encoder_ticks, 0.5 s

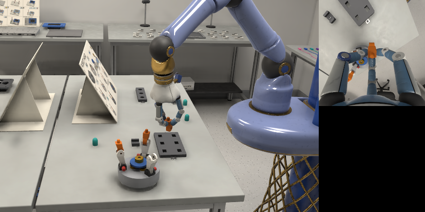R joints -5 36 26 91 -18 67 -76, 489 171 1012, -13 -11 -99, -38 92 -6, 13, tips 0 -17 146, 16 9 146, -8 5 141. Torso joints 591. Base. Camera 688 1241 1526, -15 -91 -39, -99 14 4
1987,2454,2339,3086,1838,2810,1188,13,0,-17,146,16,9,146,-8,5,141,591,0,0,2048

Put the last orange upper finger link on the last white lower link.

1956,2595,2444,2863,1745,2973,735,0,0,-10,143,8,0,142,-7,4,140,591,0,0,2048
